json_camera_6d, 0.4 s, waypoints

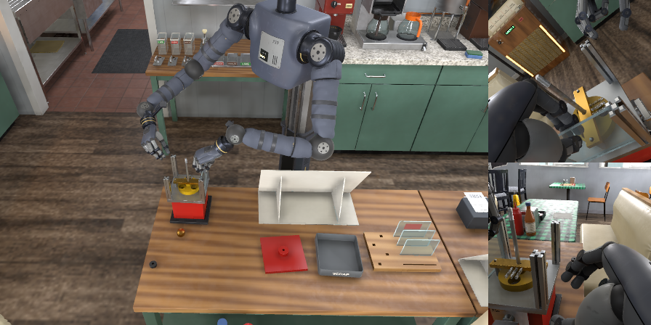R -335 -38 1576, 55 81 21, -23 39 -89, 41, tips 15 19 124, 24 75 125, 6 75 125, -10 40 66, -21 39 60. L -159 30 1472, -13 76 64, 99 7 11, 0, tips 15 -40 124, 23 -52 125, 7 -53 125, -10 -43 56, -22 -42 51. Base. Camera 2000, 1 -76 -65
{"right": {"position": [-0.335, -0.038, 1.576], "rotation": [0.801, -0.444, -0.402, -0.232, 0.390, -0.891], "gripper": 0.041, "thumb": [0.015, 0.019, 0.124], "index": [0.024, 0.075, 0.125], "middle": [0.006, 0.075, 0.125], "ring": [-0.010, 0.040, 0.066], "little": [-0.021, 0.039, 0.060]}, "left": {"position": [-0.159, 0.030, 1.472], "rotation": [-0.039, -0.648, 0.761, 0.991, 0.074, 0.114], "gripper": 0.000, "thumb": [0.015, -0.040, 0.124], "index": [0.023, -0.052, 0.125], "middle": [0.007, -0.053, 0.125], "ring": [-0.010, -0.043, 0.056], "little": [-0.022, -0.042, 0.051]}, "base": [0.000, 0.000, 0.000]}

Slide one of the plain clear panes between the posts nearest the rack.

{"right": {"position": [-0.335, -0.038, 1.576], "rotation": [0.801, -0.444, -0.402, -0.232, 0.390, -0.891], "gripper": 0.041, "thumb": [0.015, 0.018, 0.124], "index": [0.024, 0.075, 0.125], "middle": [0.006, 0.075, 0.125], "ring": [-0.010, 0.040, 0.066], "little": [-0.021, 0.039, 0.060]}, "left": {"position": [-0.159, 0.031, 1.473], "rotation": [-0.040, -0.648, 0.761, 0.991, 0.074, 0.115], "gripper": 0.000, "thumb": [0.016, -0.046, 0.122], "index": [0.023, -0.048, 0.124], "middle": [0.006, -0.050, 0.124], "ring": [-0.011, -0.043, 0.056], "little": [-0.021, -0.042, 0.051]}, "base": [0.000, 0.000, 0.000]}
